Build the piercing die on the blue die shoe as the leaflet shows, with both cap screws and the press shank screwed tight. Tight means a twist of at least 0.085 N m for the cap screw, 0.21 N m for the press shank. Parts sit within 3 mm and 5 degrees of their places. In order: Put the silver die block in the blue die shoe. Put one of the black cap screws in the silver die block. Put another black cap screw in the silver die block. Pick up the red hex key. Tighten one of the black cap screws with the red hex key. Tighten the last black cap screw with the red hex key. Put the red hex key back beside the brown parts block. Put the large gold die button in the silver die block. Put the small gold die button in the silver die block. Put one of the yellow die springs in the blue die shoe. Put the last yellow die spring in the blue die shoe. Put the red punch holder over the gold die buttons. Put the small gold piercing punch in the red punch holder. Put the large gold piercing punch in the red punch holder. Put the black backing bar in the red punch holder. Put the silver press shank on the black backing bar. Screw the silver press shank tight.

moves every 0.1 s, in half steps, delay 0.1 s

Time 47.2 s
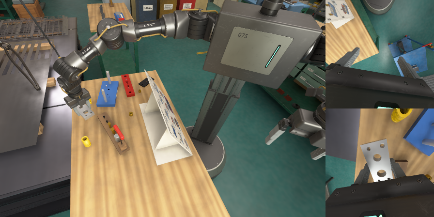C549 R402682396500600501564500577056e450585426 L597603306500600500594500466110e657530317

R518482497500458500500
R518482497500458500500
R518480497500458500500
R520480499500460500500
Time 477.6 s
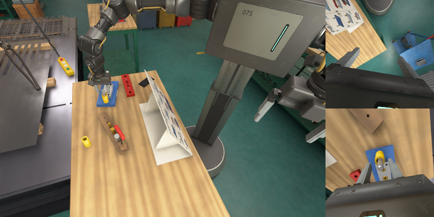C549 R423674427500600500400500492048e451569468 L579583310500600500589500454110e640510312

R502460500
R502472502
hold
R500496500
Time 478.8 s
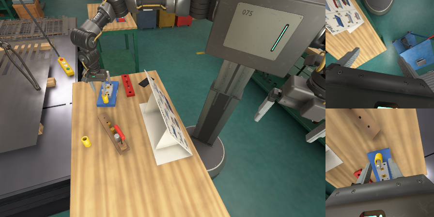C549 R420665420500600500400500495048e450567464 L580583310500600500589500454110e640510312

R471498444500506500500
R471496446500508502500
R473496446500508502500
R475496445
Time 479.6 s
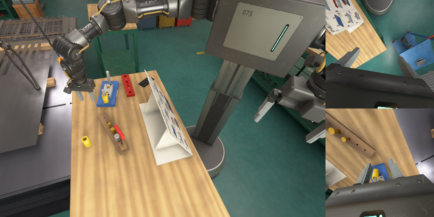C549 R410665400500600500400500503048e451570438 L579583309500600500589500454110e640510312

hold
hold
hold
B500500505
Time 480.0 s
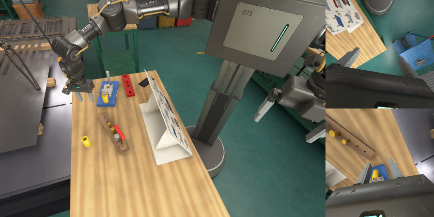C549 R410664400500600500400500503048e452570436 L579583310500600500589500453110e640510312

B500500519
R502500498 B500500538
R505498495 L506500497 B500500553
R507496493 B500500559
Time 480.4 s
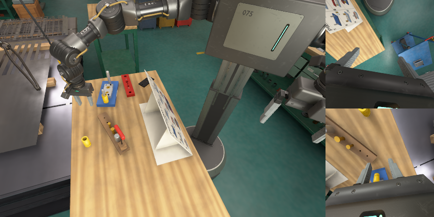C549 R411665390500600500400500498048e452570429 L585583309500600500591500458110e646510314

L510500496 B500500555
B500500541
L497498505 B500500522
R493502507
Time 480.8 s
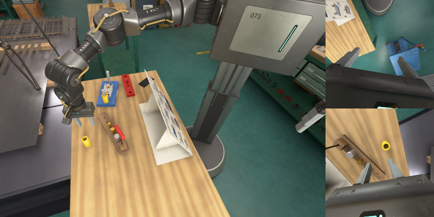C549 R422664359500600500401500483048e455570404 L607584305500600501596501472110e665510321

R491504510 L489498506
R495502505
hold
hold
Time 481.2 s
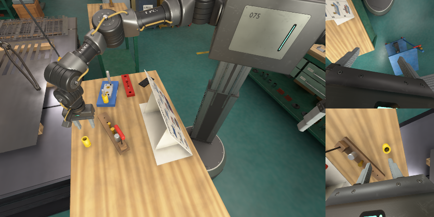C549 R422665359500600500402500482048e455570403 L606583307500600500596500473110e666510321

hold
hold
hold
hold
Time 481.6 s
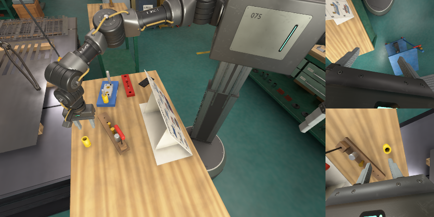C549 R422664358500600500402500482048e455570403 L608583306500600501596500473110e666510321

hold
R489498492
R473494484
R464494480
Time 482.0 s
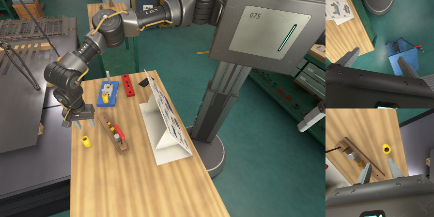C549 R421664358500600500402500482048e456570402 L607583306500600500596500473110e666510321

R464494480
R475496486
hold
hold
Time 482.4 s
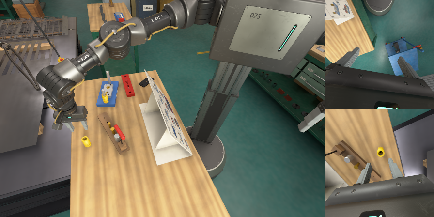C549 R415663354501600500402501482048e464575388 L607583306500600500596500473110e666510321

R500498502
hold
hold
hold
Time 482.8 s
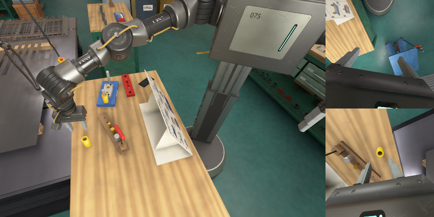C549 R415663355500600500402500482048e465575387 L607583306500600500596500473110e666510321

hold
R500500500
hold
hold
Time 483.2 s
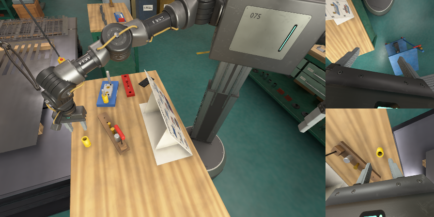C549 R415663354500600500402500482048e465575387 L607583306500600501596500473110e666510321

hold
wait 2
R500506500e500506500 L500506500e500508500
R500520502e500520500 L500520500e500520500
R500536502e500538500 L500538500e500536500
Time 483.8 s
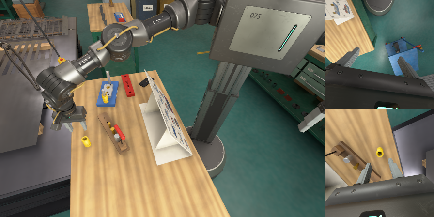C549 R415663354500600500402500482048e465575387 L607584306500600500596500473110e666510321

R500552500e502550498 L500552500e502548498
R500556498e503554495 L500556500e501554496
R500554498e505552495 L500554500e501552496
R500544500e502546498 L502546500e500546500
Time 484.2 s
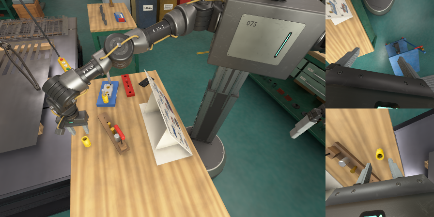C549 R415672354500600500402500482048e465584387 L607593306500600501596500473110e666519321

R500544500e500546500 L502544502e500544500
R500542500e498544500 L502542502e500544502
R500546500e500548500 L500546502e500548500
R500546500e500548500 L500548500e500548500
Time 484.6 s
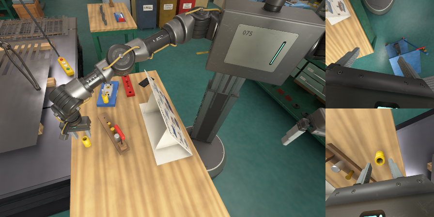C549 R415681354500600500402500482048e466593387 L607602306500600500596500473110e666528321

R500546500e498546500 L500546498e500548500
R502536500e495538505 L500536500e499540504
R500520500 L500520500
hold
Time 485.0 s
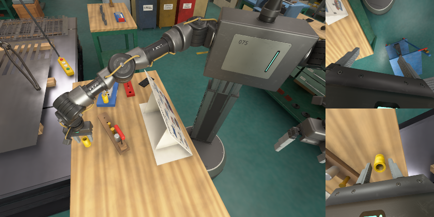C549 R415690354500600500402500482048e465602387 L607610306500600501596500473110e666537321

hold
R502500502
hold
hold
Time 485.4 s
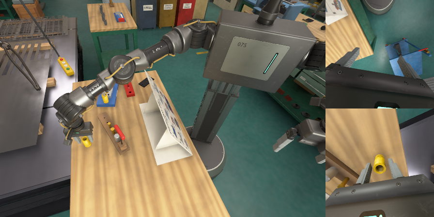C549 R415691354500600500402500482048e465603387 L607611306500600500596500473110e666538321

hold
hold
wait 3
R500500500500500500494
hold
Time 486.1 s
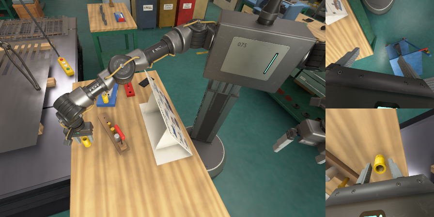C549 R415691354500600500402500482048e465603387 L607611306500600501596500473110e666538321

R500500502
hold
hold
hold
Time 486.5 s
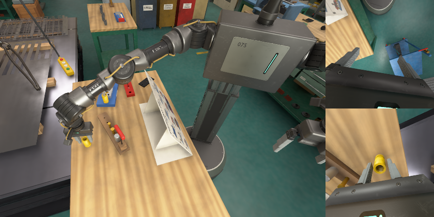C549 R415691354500600500402500482042e465603387 L607611306500600501596500473110e666538321

R500500500500500500494
hold
R502500500500500500494
hold
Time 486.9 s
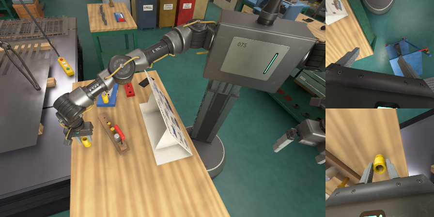C549 R415691354500600500402500482032e465603387 L607611306500600501596500473110e666538321

R500498500500500500494
hold
R500498500
hold
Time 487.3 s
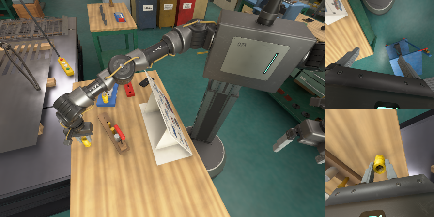C549 R415691354500600500402500482030e465603387 L607611306500600501596500473110e666538321

R500498502500500500494
hold
R500500500
hold
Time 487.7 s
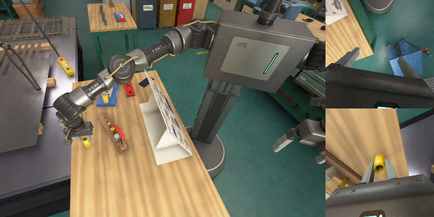C549 R415691355500600500402500482030e465603387 L607611306500600501596500473110e666538321

hold
hold
R500496500
hold
R500492500
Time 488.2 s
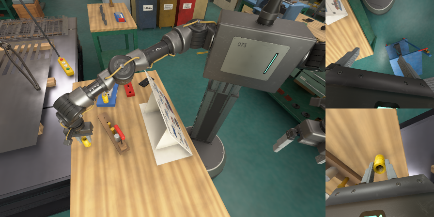C549 R415691354500600500402500482030e465603387 L607611306500600501596500473110e666538321

R502490500
R502486500
R502484500
R500480502
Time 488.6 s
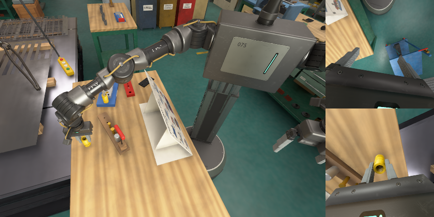C549 R415689354500600500402500482030e465601387 L607611306500600501596500473110e666538321

R500480500
R500486502e485484517
hold
R500498502
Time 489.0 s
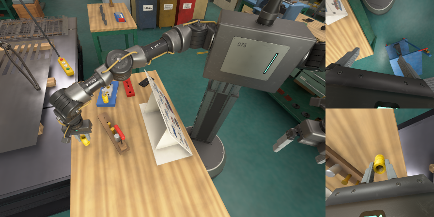C549 R415686354500600500402500482030e463599389 L607611306500600500596500473110e666538321

hold
hold
hold
hold
hold
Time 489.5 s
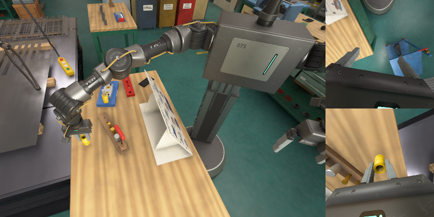C549 R415686354500600500402500482030e462598390 L607611306500600500596500473110e666538321

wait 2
R500494500e500496502 L502496502e502494500
R500486500e500486502 L502488502e502486500
R500470500e500472502 L502472500e502472500
R502456502e497458505 L502458500e500460500
R500444502e497448505 L500446500e498450502
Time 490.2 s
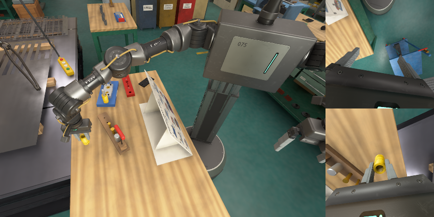C549 R415684354500600500402500482030e462596390 L607609306500600501596500473110e666536321

R500444502e497448505 L500446502e498450502
R500454500e500456500 L500454502e500456500
R502458500e500458500 L502458500e500458500
R502456498e500458500 L502458500e500458498
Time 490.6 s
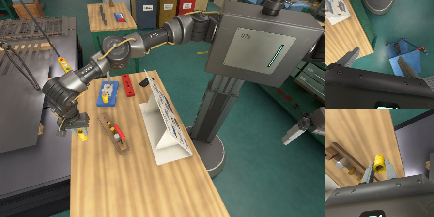C549 R415674355500600500402500482030e461586391 L607599306500600500596500473110e666526322

R500454500e498456502 L500456500e500456500
R500458500e500460500 L500460502e500460498
R500458502e500460500 L500458502e500458500
R502458500e500460500 L502458500e500458498
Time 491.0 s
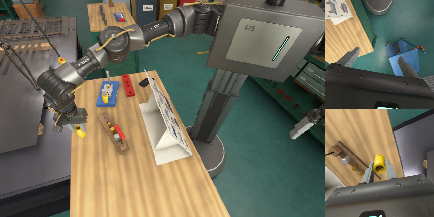C549 R415665354500600500402500482030e461578391 L607591306500600501596500473110e666518322

R502456500e500458502 L502458500e500456500
R500460500e502460500 L502462500e500460498
R500470500e505468495 L500472500e501466494
L500486500
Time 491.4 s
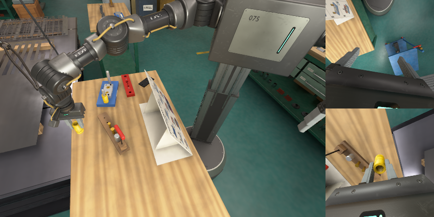C549 R415658354500600500402500482030e461570391 L607583306500600500596500473110e666510322

hold
hold
hold
hold
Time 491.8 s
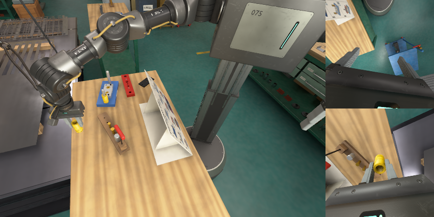C549 R415656354500600500402500482030e462568390 L607581306500600501596500473110e666508321

hold
B500500496
B500500484
B500500468
